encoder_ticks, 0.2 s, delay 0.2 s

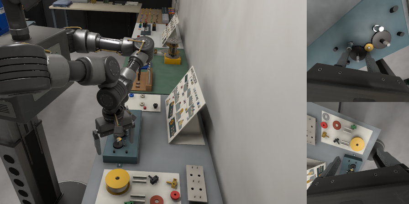R joints 121 22 -118 111 -65 21 -138, 491 -170 1122, 0 0 -100, -71 -71 0, 110. L joints 89 13 -115 120 -68 -13 161, 388 114 917, 0 0 -100, -54 -84 0, 47. Torso joints 825. Camera 752 -735 1705, -19 82 -54, 97 25 4
3425,2297,702,3314,1310,2287,476,110,3066,2201,735,3408,1277,1901,3879,47,825

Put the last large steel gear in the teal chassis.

3425,2297,702,3314,1310,2287,476,110,3061,2201,733,3404,1278,1897,3875,42,825
